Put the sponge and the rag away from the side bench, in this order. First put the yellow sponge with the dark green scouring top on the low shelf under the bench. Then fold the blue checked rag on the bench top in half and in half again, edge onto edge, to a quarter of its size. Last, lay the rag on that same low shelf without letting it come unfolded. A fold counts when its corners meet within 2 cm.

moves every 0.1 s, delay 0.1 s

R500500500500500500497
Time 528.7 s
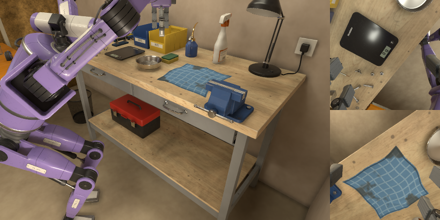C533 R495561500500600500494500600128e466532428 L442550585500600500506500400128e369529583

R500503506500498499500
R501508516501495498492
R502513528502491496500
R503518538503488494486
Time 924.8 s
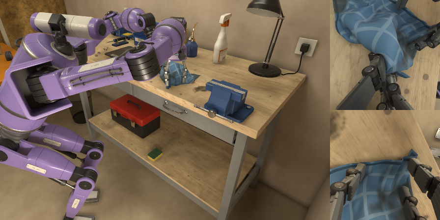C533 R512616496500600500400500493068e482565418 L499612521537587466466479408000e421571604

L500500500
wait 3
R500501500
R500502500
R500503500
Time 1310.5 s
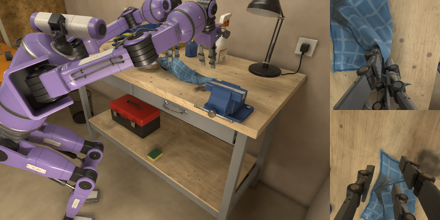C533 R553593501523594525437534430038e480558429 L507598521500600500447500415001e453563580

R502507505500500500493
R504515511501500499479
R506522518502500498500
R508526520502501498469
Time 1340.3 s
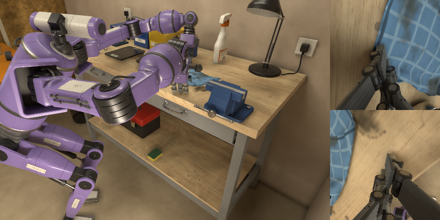C533 R517617473511589544478545414000e468573375 L528619549488593464471462412000e453577584

R505474511498501500521e507486516
R505475516496502501500 L500504501
R506477522495503501540
R505480525494504501500 L500503501
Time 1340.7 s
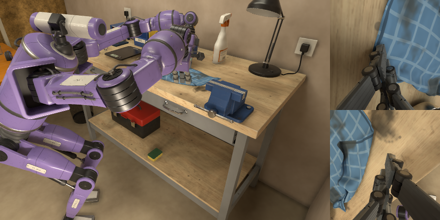C533 R519606478511591541476542413000e471567381 L528619549488593464471462412000e453577584

R505481526493504502540
R505480526493504502540
R505480526493504501540 L500504501
R504480526493504501537
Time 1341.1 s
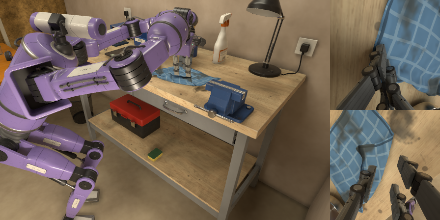C533 R521597489510595531470533410042e476560398 L528619549488593464471462412000e453577584

R504482525493503501534
R504485521494503500500
R503488516496503500500
R502494508
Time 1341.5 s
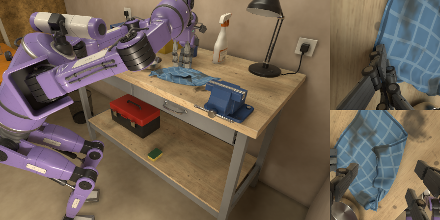C533 R523589500510597521465523409090e478553416 L528619549488593464471462412000e453577584

R501499503499500500500
R501501500 L501503500
hold
L500504501
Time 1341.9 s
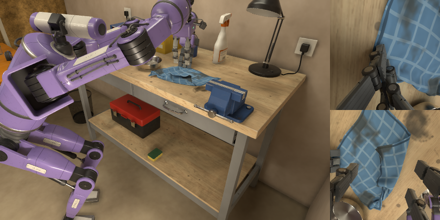C533 R523588502510598518463520409090e478552420 L528619549488593464471462412000e453577584

hold
R501501500
R502501500
hold
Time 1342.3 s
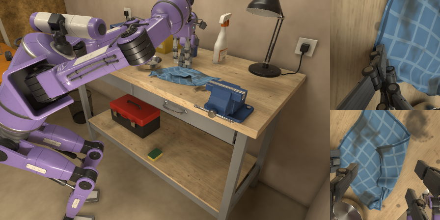C533 R523588502510598518463521409090e478552420 L528619549488593464471462412000e453577584

hold
hold
R501508504499498501490
R502517509497495501472
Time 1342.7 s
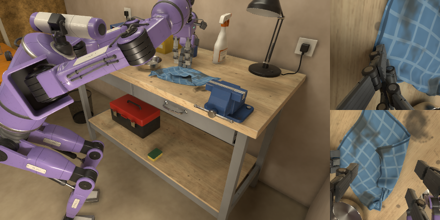C533 R524588502510598518464521409090e478552420 L528619549488593464471462412000e453577584

R503526513495492502500
R503530516494491503460
R503532516494491503470
R503532515494491502486
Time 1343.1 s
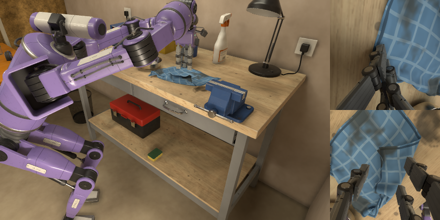C533 R525599508504599512474512404047e480557429 L528619549488593464471462412000e453577584

R502525510496494501500
R501518506498497501500
R501513502
R501512500 L500503500
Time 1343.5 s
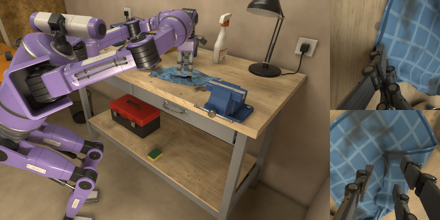C533 R525610511501600506482506402042e481562437 L528619549488593464471462412000e453577584

R501512500
R500512500
R500510500
R501507500500500500489
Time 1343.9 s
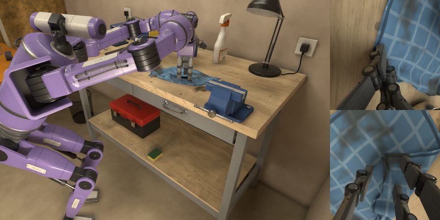C533 R525615511501600506482507402042e482565436 L528619549488593464471462412000e453577584

R501504500
R500503501500500500469
R500503500
R500503500500500500460
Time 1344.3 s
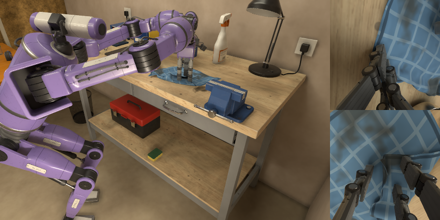C533 R525616511501600506482506402040e482566436 L528619549488593464471462412000e453577584

R500503500500500500464
hold
hold
hold
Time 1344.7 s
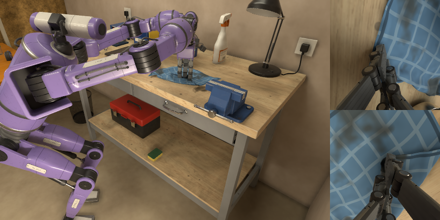C533 R525617511501600506482506402000e482566435 L528619549488593464471462412000e453577584

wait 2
R500496500
R500491498
R499485496
R497483494
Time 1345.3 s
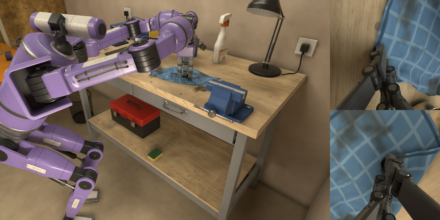C533 R525615511501600506482507402000e482565435 L528619549488593464471462412000e453577584

R494483490e497487489
R493486485
R492488481
R491491480
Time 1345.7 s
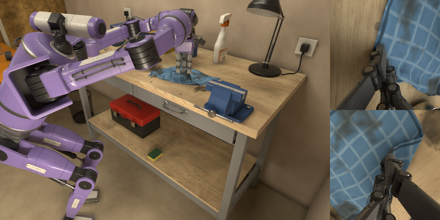C533 R522608505501600506482507402000e481560430 L528619549488593464471462412000e453577584

R491495480500502500500 L500504501
R491499480500503501500
R492503480500504501500
R492506482500505501500 L500503501
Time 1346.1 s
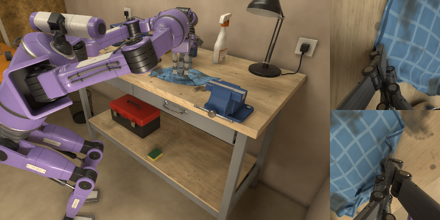C533 R518606496502600507479507402000e480559419 L528619549488593464471462412000e453577584

R493509484500505501500
R493511485500505500500
R493511484499505500500
R494510484499505501500
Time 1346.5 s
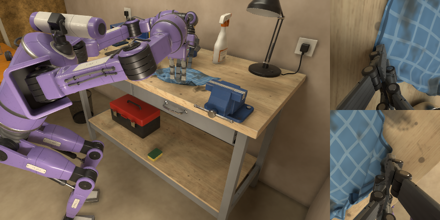C533 R515610489502600507471507404000e479560410 L528619549488593464471462412000e453577584

R495509488500505501500
R496507491
R498503495500502500500
hold
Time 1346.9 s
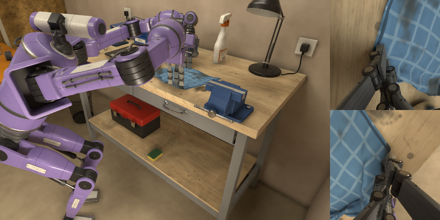C533 R512613484502600507466507406000e478561403 L528619549488593464471462412000e453577584

hold
hold
L500504500
hold
L500503501
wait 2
R500500501
hold
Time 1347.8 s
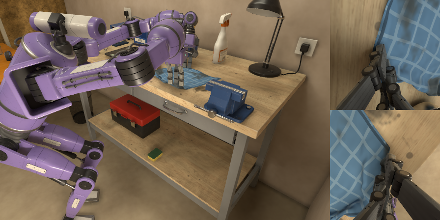C533 R512613484502600507465507407000e478561403 L528619549488593464471462412000e453577584

R502501500
R505502498500499500500
R509502496500498500500
R512502495500498500500
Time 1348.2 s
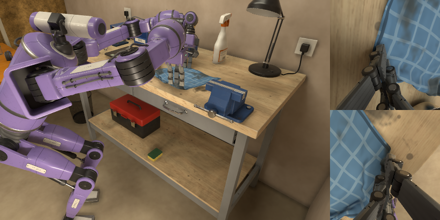C533 R513613484502600507466507406000e478562403 L528619549488593464471462412000e453577584

R513503494500498500500
R513504494500498500500
R513504495500498500500
R512505495
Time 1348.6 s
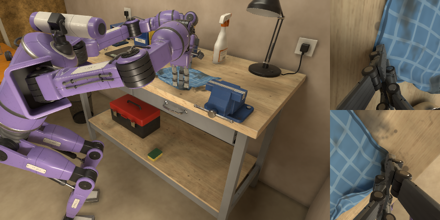C533 R519614481502600507469507405000e479563403 L528619549488593464471462412000e453577584

R508506496499499500500
R505506497
R502503499500500500510
R501500500500500500509
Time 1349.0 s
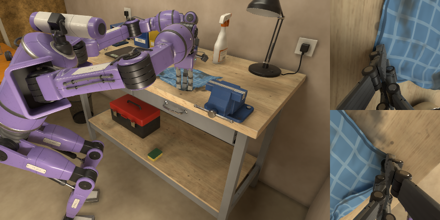C533 R522617479502600506470506405000e479565403 L528619549488593464471462412000e453577584

R500498500500500500522
R500497500
R501497500500500500528
R501497501
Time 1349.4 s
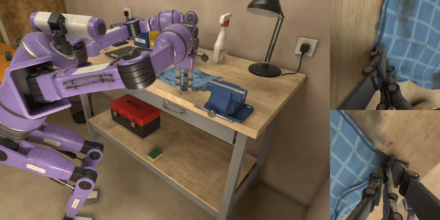C533 R522616479501600506470506405008e479565403 L528619549488593464471462412000e453577584

R500498501
hold
R500497500
R501490501
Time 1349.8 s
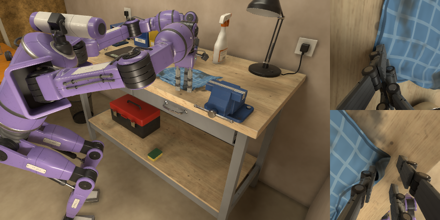C533 R522615479501600506470506405030e479564403 L528619549488593464471462412000e453577584

R501482502501500500505
R501476503501501500500
R503472504501504501522e497484509
R505470507503507502500
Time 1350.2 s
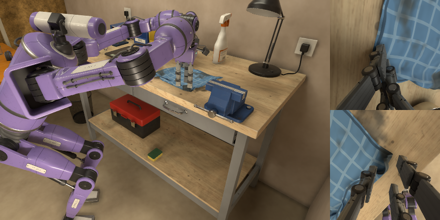C533 R523608480502600507469507405030e479561404 L528619549488593464471462412000e453577584

R507470508504509503539
R509471509505510503500
R510472510505512503528
R510472510506512504500
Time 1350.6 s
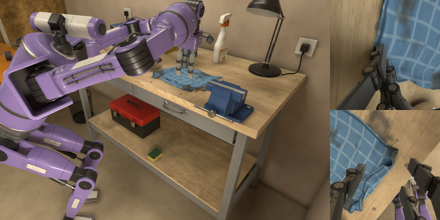C533 R526594483499599513457511410069e478555410 L528619549488593464471462412000e453577584

R510471510506512504528
R510471510505512503500
R508474509505510502520
R506480508504508502500
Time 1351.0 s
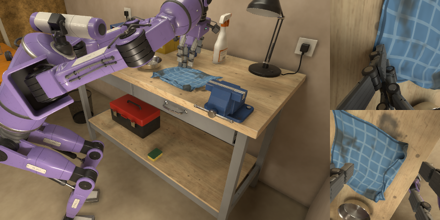C533 R530581487496598522440515421105e477551417 L528619549488593464471462412000e453577584

R505488504503505502500 L501502500
R503495502501502500500
L500503500
hold
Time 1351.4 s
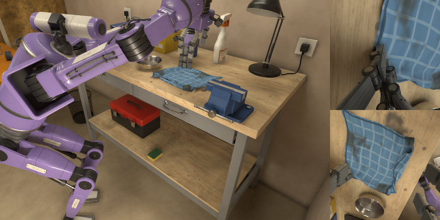C533 R532575489496596527434517427115e477549421 L528619549488593464471462412000e453577584

hold
hold
R497507509500501499488
R493514519499502498468
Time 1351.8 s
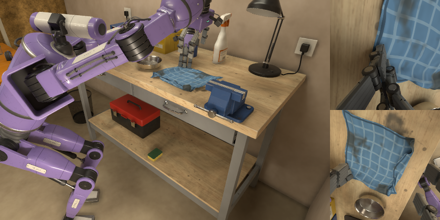C533 R532575490496596526434518427115e477549421 L528619549488593464471462412000e453577584

R489521528499502496500 L500502501
R487525535499502495460
R486527537499502494460 L500503500
R485527538499503494460
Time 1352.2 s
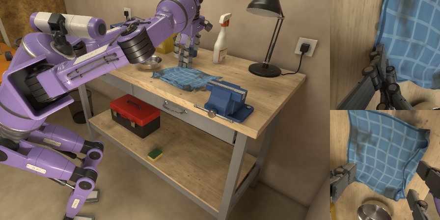C533 R526585503504597524432520429085e478551422 L528619549488593464471462412000e453577584

R485527537499503494468
R486528537499502495466
R486527537500502495500
R485527537500503494468e499500522
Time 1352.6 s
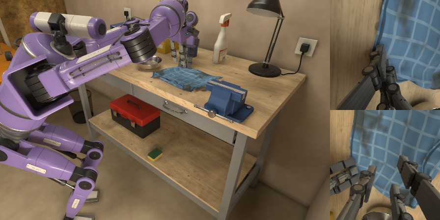C533 R520597519513597522432525432025e479553429 L528619549488593464471462412000e453577584

R485527536499503494500e498501525
R487527533499502495500e499505526
R492524523500501497500
R496519511500501498500
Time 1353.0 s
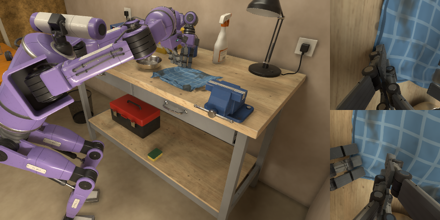C533 R514609534522596520431529434000e478555440 L528619549488593464471462412000e453577584

R499516502
R500515500
R501513500
R500510500
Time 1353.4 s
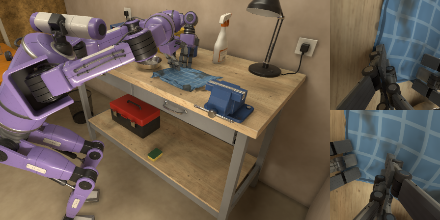C533 R513616536523595520431530434000e479558442 L528619549488593464471462412000e453577584

R500505500
hold
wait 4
R500501500
R500502500
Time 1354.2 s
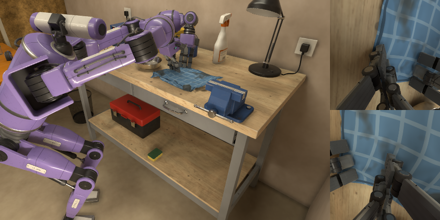C533 R513618536523595520431531434000e480559441 L528619549488593464471462412000e453577584

hold
R497501497
R494501494
R490501491
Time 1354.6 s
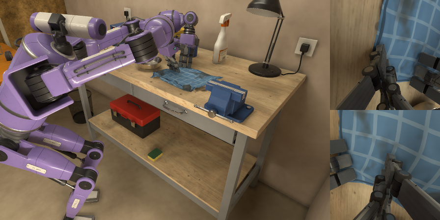C533 R512618535523595520431531434000e480559441 L528619549488593464471462412000e453577584

R487501488
R486501487
R486501487
R485502488
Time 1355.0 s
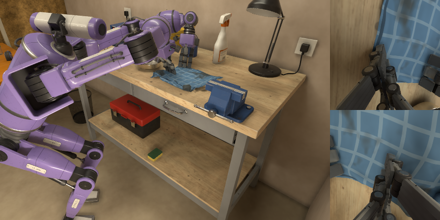C533 R506619530523595521431531435000e480557435 L528619549488593464471462412000e453577584

R486501487
R486501487
R486501487
R486501487
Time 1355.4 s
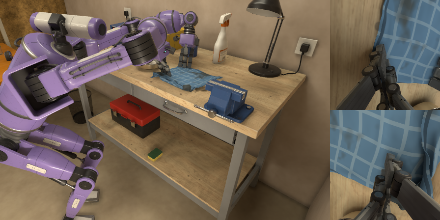C533 R500619524523595521431531435000e480556428 L528619549488593464471462412000e453577584

R486502488
R486502487
R485502487
R485502487
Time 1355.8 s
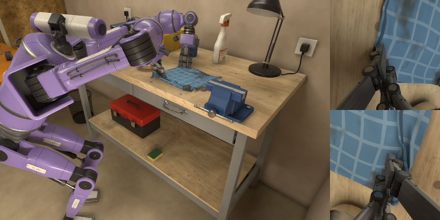C533 R493619518524595521431531435000e479554422 L528619549488593464471462412000e453577584

R485502487
R486502487
R486502487
R486502487
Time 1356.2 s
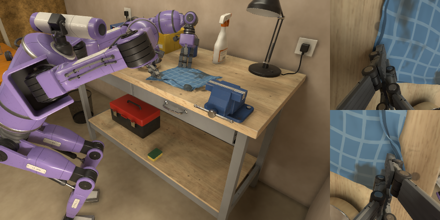C533 R487619513524595521431531435000e478553417 L528619549488593464471462412000e453577584

R485502487
R485502487
R486502487
R488503489
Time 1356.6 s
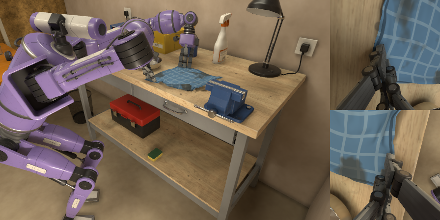C533 R481619507524595521431532435000e477552412 L528619549488593464471462412000e453577584

R491503492
R495502496
R498502498
hold
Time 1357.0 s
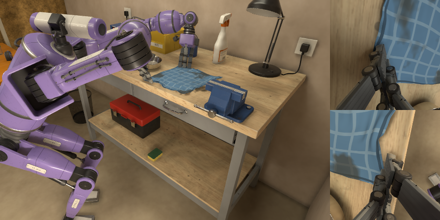C533 R477619504524595521431531435000e476552409 L528619549488593464471462412000e453577584

hold
R500495500
R501487500500500501510
R506478500500499501508
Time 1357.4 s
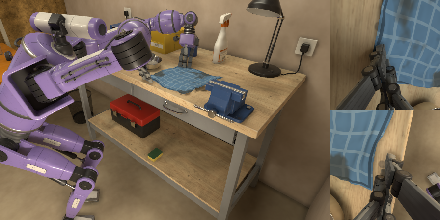C533 R477617504523595520431531434000e476551409 L528619549488593464471462412000e453577584

R511473498500499502525
R521472495500499503500
R530475492500498504540
R534476491501497505538e498501491 L500504500
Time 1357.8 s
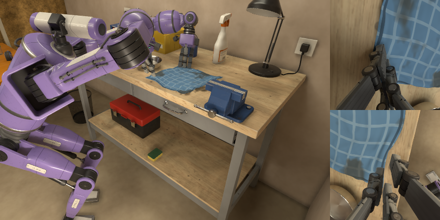C533 R484605502519596521431528433006e474549406 L528619549488593464471462412000e453577584

R534476491501497505540e498499494
R534476491500498505540
R534476491500498505540 L500503501
R534476492501498504531
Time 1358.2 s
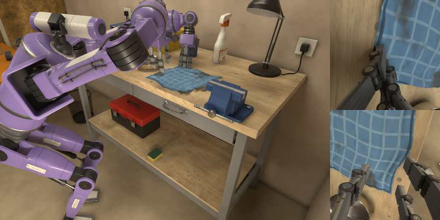C533 R499594498510597522432523431061e474549403 L528619549488593464471462412000e453577584

R534476491501498504535
R534476491500498504500 L500504500
R533476492500498504522
R527480493501498503500 L500503501
